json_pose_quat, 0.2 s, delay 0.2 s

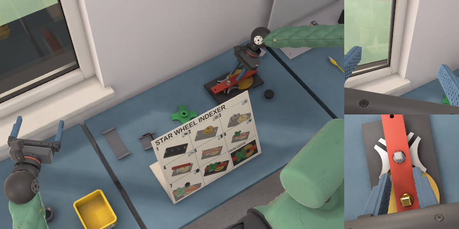R 775 -304 72, 0 50 -86, 100 3 2, 32. L 661 534 537, 82 -57 -7, -57 -81 -10, 110. Base. Camera -133 554 1647, 47 -27 -84, -52 -85 -1
{"right": {"position": [0.775, -0.304, 0.072], "rotation": [0.180, -0.670, -0.695, -0.188], "gripper": 0.032}, "left": {"position": [0.661, 0.534, 0.537], "rotation": [0.171, 0.687, -0.253, 0.660], "gripper": 0.110}, "base": [0.000, 0.000, 0.000]}

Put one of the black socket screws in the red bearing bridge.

{"right": {"position": [0.802, -0.374, 0.099], "rotation": [0.106, -0.603, -0.778, -0.140], "gripper": 0.026}, "left": {"rotation": [0.170, 0.687, -0.253, 0.660]}}
